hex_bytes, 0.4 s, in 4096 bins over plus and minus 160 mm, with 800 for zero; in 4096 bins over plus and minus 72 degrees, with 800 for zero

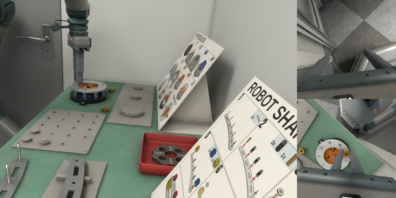R -247 305 993, -1 100 0, -50 -1 87, 25. L -389 920 1063, 44 89 -12, -25 -1 -97, 128. Camera 1218, 3 35 94, 100 -8 0

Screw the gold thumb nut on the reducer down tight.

7FD8048077FD800D0DE24800800800800800800000
